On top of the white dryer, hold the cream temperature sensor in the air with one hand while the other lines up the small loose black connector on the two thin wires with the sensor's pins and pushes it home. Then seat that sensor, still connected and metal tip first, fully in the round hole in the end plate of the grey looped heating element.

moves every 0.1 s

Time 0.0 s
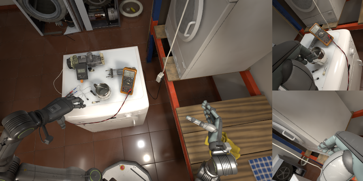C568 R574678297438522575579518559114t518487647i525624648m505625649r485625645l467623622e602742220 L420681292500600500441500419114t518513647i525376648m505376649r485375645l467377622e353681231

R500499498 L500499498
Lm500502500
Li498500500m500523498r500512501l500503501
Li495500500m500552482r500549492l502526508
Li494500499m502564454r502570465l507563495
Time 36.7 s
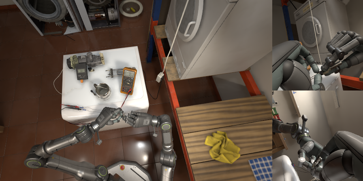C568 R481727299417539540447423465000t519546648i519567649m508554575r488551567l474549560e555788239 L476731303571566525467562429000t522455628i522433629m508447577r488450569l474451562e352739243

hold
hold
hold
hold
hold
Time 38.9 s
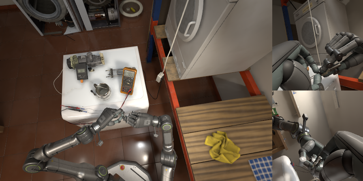C568 R482726298417539540447423464000t519547647i519567649m508554575r488551567l474549560e556788239 L478730302571566525467562429000t520455628i522433630m508446575r488449567l474450561e355734238

hold
hold
hold
L503499496
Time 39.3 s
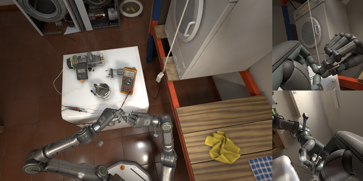C568 R482726298417539540447423464000t519546647i519567649m508554575r488551567l474549560e556788239 L478729302571566525467562429000t519455628i522433630m508446575r488449567l474450561e355733237

L503499496
hold
hold
hold
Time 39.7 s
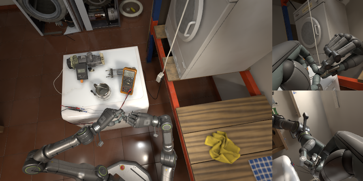C568 R482726298417539540447423464000t520546647i519566648m508554575r488551567l474549560e556788239 L478729301571566525467562429000t518454628i522432630m508446575r488449567l474450561e355732236

hold
hold
hold
Lt508478486i505522484r499500499l500500499
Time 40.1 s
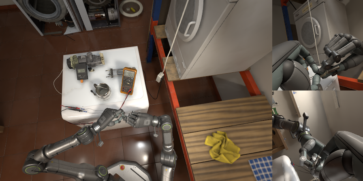C568 R482726298417539540447423465000t520546647i519566648m508554575r488551567l474549560e556788239 L478729301571566525467562429000t517454628i522433630m508446575r488449567l474450561e355732236

hold
hold
hold
hold
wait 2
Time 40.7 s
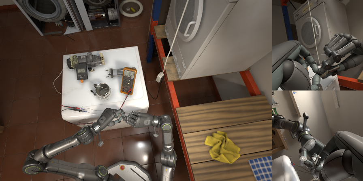C568 R482726298417539540447423465000t520546647i519566648m508554575r488551567l474549560e556788239 L478729301571566525467562429000t518454628i522433630m508446575r488449566l474450560e355732236

hold
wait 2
Rt503536482i508463479
L501500498t509478486
L500500499
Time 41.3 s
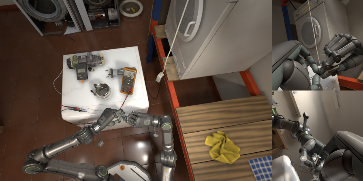C568 R482727298417539540447423464000t520546647i519566648m508554575r488551567l474549560e556788239 L478729301571566525467562429000t518454628i522433630m508446575r488449566l474450560e355733236

L498501501
L497501502
L496502502
L495502503
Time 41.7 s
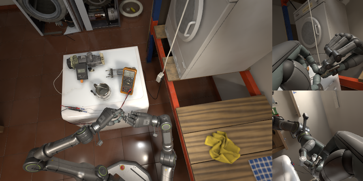C568 R481727299417539540447423465000t519546647i519566648m508554575r488551567l474549560e555788239 L477730302571566525467562429000t520455629i522433630m508446575r488449566l474450560e354735239

L496502502
Lt506476484i504519487
Lt501477484i502512496
hold
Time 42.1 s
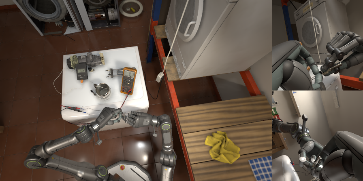C568 R481727299417539540447423465000t519546647i519566649m508554575r488551567l474549560e555788239 L476731303571566525467562429000t524454629i524441623m508446575r488449566l474450560e353738243

Lt501476483i502513495
Lt502474482i503514493
L498499500500499500500
L494499503499497501500i503515492
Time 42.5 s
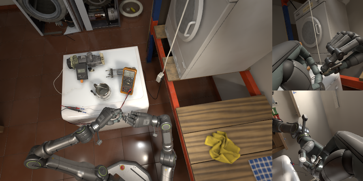C568 R481727299417539540447423465000t519546647i519566649m508554575r488551567l474549560e555788239 L476731303571566525467562429000t522454631i524441625m508446575r488449566l474450560e353738243

L488498506498494503500t502473481
L481496509497490504500
L472494510496487505500
L463492511496484506500
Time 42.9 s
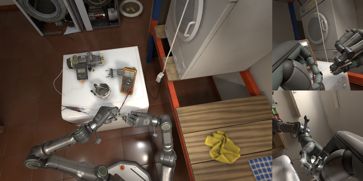C568 R481727299417539540447423465000t519546647i519566649m508554575r488551567l474549560e555788239 L469730307566569529472559424000t522454631i523441625m508446575r488449566l474450560e352739242

L457490511495482507500
L454489511495481507500
L452490511495481507500
L451491512495482507500
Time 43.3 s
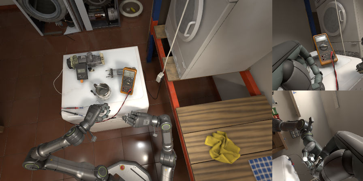C568 R481727299417539540447423465000t519546647i519566649m508554575r488551567l474549560e555788239 L453727311553576538486552416000t522454631i523441626m508446575r488449566l474450560e350741240

L451492514494484507500
L452491514494485507500
L453490517495488506500
L454488521496491505500
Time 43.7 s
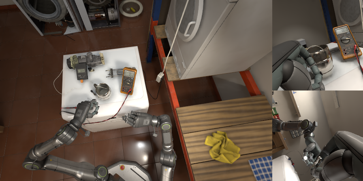C568 R481727299417539540447423465000t519546647i519566649m508554575r488551567l474549560e555788239 L435725317541582541498545411000t522454631i523441626m508446575r488449566l474450560e349742240

L456487525497494503500
L457486527497496502500
L458486528498497502500
L460487531499497502500
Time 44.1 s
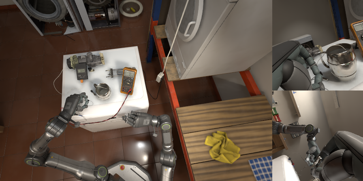C568 R481727299417539540447423465000t519546647i519566649m508554575r488551567l474549560e555788239 L420721326536585539502541409000t522454631i523441626m508446575r488449566l474450560e349745245

L463490534501497501500
L465492538502496500500
L467494540503496499500
L469495539504496499500
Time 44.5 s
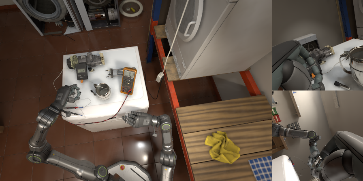C568 R481727299417539540447423465000t519546647i519566649m508554575r488551567l474549560e555788239 L407718339535584541505542409000t522454631i523441626m508446575r488449566l474450560e350746250

L472495536504497499500
L476496532503497499500
L479495527503497499500
L484495521
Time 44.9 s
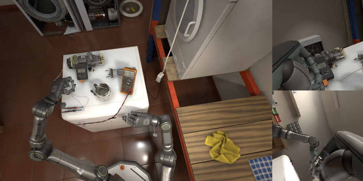C568 R481727299417539540447423465000t519546647i519566649m508554575r488551567l474549560e555788239 L398717351535582544508545411000t522454631i523441626m508446575r488449566l474450560e351746252

L488496515
L493497508
hold
hold
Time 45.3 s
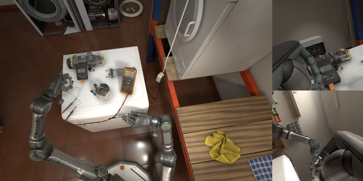C568 R481727299417539540447423465000t519546647i519566649m508554575r488551567l474549560e555788239 L394716356535582546509546411000t522454631i523441626m508446575r488449566l474450560e352744252

hold
hold
L501499499501500500500
hold
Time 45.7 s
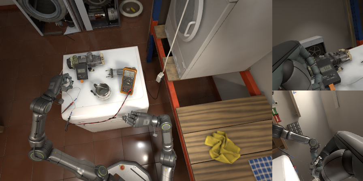C568 R481727299417539540447423465000t519546647i519566649m508554575r488551567l474549560e555788239 L394716356535582546509546412000t522454631i523441626m508446575r488449566l474450560e352745252

L500499499
hold
hold
hold
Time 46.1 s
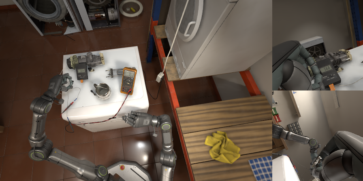C568 R481727299417539540447423465000t519546647i519566649m508554575r488551567l474549560e555788239 L394716356535581547509546412000t522454631i523441626m508446575r488449566l474450560e352745253

hold
hold
hold
hold
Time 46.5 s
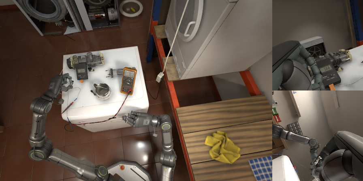C568 R481727299417539540447423465000t519546647i519566649m508554575r488551567l474549560e555788239 L394716356535581547509546412000t522454631i523441626m508446575r488449566l474450560e352745253

hold
hold
hold
L500495503502500499500
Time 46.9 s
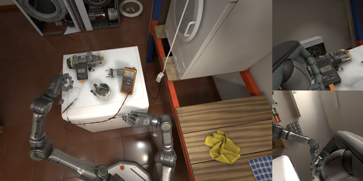C568 R481727299417539540447423465000t519546647i519566649m508554575r488551567l474549560e555788239 L394716356535581547509546412000t522454631i523441626m508446575r488449566l474450560e352745253

L499491508505499498500
L498487513507499497500
L497484516509499497500
L497483517510499497500
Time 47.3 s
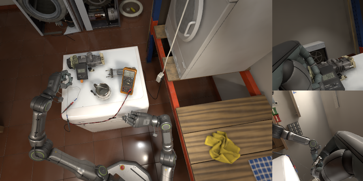C568 R481727299417539540447423465000t519546647i519566649m508554575r488551567l474549560e555788239 L394712361537576553512553416000t522454631i523441626m508446575r488449566l474450560e353744253

L496482518511498497500
L497484519511498496500
L497485520510498496500
L498489522509498497500
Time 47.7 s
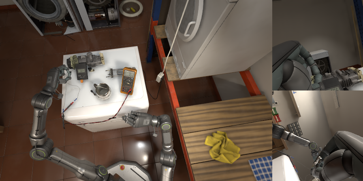C568 R481727299417539540447423465000t519546647i519566649m508554575r488551567l474549560e555788239 L393707368539568562515561423000t522454631i523441626m508446575r488449566l474450560e354743254

L499492523507497499500
L499496524506496500500
L500499525504495500500
L500500525504495500500
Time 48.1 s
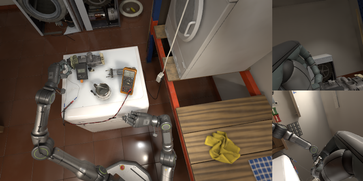C568 R481727299417539540447423465000t519546647i519566649m508554575r488551567l474549560e555788239 L392706379536564568519567428000t522454631i523441626m508446575r488449566l474450560e359738254

L500501525504495500500
L500501525504495500500
L500501525503495501500
L500501525503495501500
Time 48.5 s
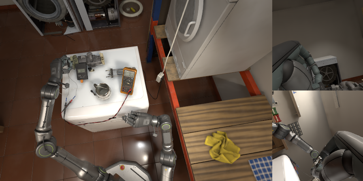C568 R481727299417539540447423465000t519546647i519566649m508554575r488551567l474549560e555788239 L392707387532561572523569431000t522454631i523441626m508446575r488449566l474450560e366734257

L500500524503495501500
L500501522503496500500
L500500518503497500500
L501499510
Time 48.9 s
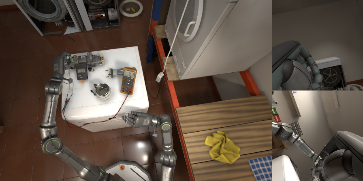C568 R481727299417539540447423465000t519546647i519566649m508554575r488551567l474549560e555788239 L391707396528559576526571435000t522454631i523441626m508446575r488449566l474450560e374730261

hold
L500498499501499500500
hold
hold
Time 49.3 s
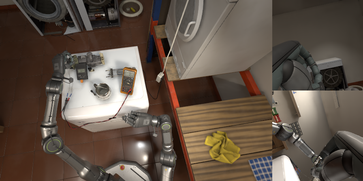C568 R481727299417539540447423465000t519546647i519566649m508554575r488551567l474549560e555788239 L391707397527558576526572436000t522454631i523441626m508446575r488449566l474450560e375730262

hold
hold
Rt503536482 L506499500500500498500
L511499502499501495500
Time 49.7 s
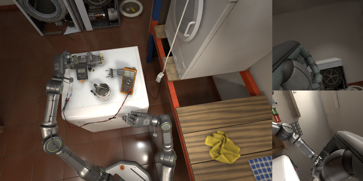C568 R481727299417539540447423465000t519546647i519566649m508554575r488551567l474549560e555788239 L392707397528558576527571436000t522454631i523441626m508446575r488449566l474450560e375730262

L519500505499502491500
L524499507499503488500
L528500508499503486500
L529500508498503485500
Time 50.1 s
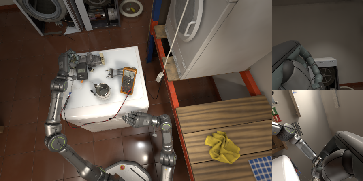C568 R481727299417539540447423465000t518546647i519566649m508554575r488551567l474549560e555788239 L400707400537555574534567434000t522454631i523441626m508446575r488449566l474450560e380728264

L530501506498504485500
L530501503497504485500
L530503500496505485500
L531503497496505485500
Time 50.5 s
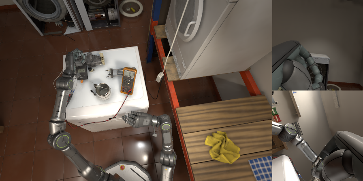C568 R481727299417539540447423465000t518546647i519566649m508554575r488551567l474549560e555788239 L411708402551550570542557429000t522454631i523441626m508446575r488449566l474450560e386726266

L530504495495505484500
L530505493495505485500
L529505492494505485500
L527505492495505486500
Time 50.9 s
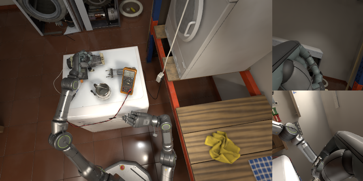C568 R481727299417539540447423465000t518546647i519566649m508554575r488551567l474549560e555788239 L423710400565542563548542423000t522454631i523441626m508446575r488449566l474450560e388725266

L523504493495505488500
L518504494496504491500
L511502495498503494500
hold
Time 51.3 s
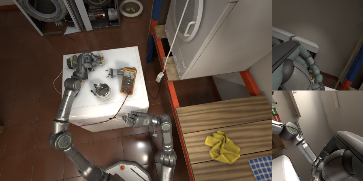C568 R481727299417539540447423465000t518546647i519566649m508554575r488551567l474549560e555788239 L430711399572538559548534419000t522454631i523441626m508446575r488449566l474450560e389724265

hold
hold
hold
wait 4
L495498492499501503500
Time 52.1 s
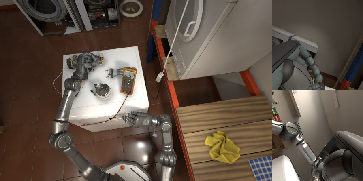C568 R481727299417539540447423465000t518546647i519566649m508554575r488551567l474549560e555788239 L430711399572537558548533419000t522454631i523441626m508446575r488449566l474450560e389724265

L489496486499503506500
L482495478499505509500
Rt506536483 L477495472498508511500
L474496466498510513500
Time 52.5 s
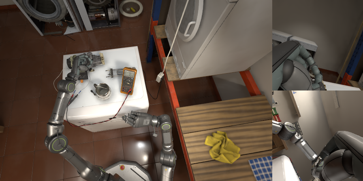C568 R481727299417539540447423465000t518546647i519566648m508554575r488551567l474549560e555788239 L423711392571546553539537415000t522454631i523441626m508446575r488449566l474450560e382726262

L472497462498513515500
L474500459499515516500
L478503458500516515500
L483507458501517514500
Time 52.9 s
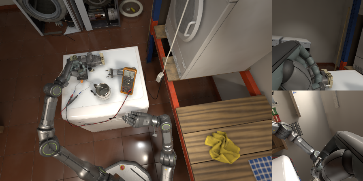C568 R481727299417539540447423465000t518546648i519566648m508554575r488551567l474549560e555788239 L414712378569560540517541410000t522454631i523441626m508446575r488449566l474450560e371730258

L487509459501518514500
L492512461501519513500
L496513462502519513500
L500514464502519513500
